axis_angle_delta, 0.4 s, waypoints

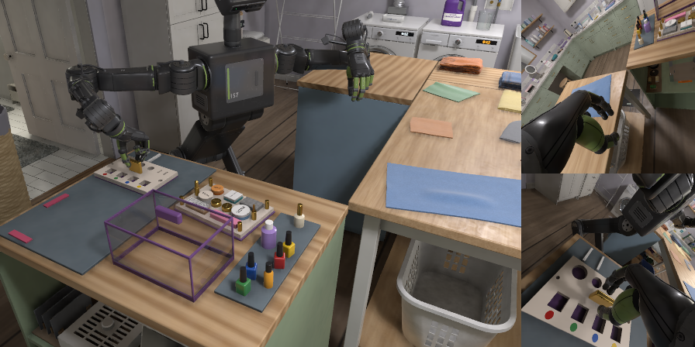R 176 -469 69, 0 0 -100, -41 91 0, 30, tips 15 24 125, 23 69 125, 6 70 126, -10 40 66, -21 39 60. L 399 249 205, 1 0 -100, -91 42 -1, 32, tips 15 -23 124, 24 -70 125, 7 -70 125, -10 -41 66, -21 -39 60. Base. Camera 1352 -825 698, -70 50 -50, 58 82 1

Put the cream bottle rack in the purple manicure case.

right position: 0.0 0.0 -1.0; rotation: 0.01 -0.92 0.38 0.1; gripper: 3.0; thumb: 0.0 0.0 0.0; index: 0.0 0.0 0.0; middle: 0.0 0.0 0.0; ring: -0.1 0.0 0.0; little: 0.0 0.0 0.0
left position: 0.0 0.0 0.0; gripper: 3.2; thumb: 0.0 0.0 0.0; index: 0.0 0.1 0.0; middle: 0.0 0.1 0.0; ring: 0.0 0.0 0.0; little: 0.0 0.0 0.0
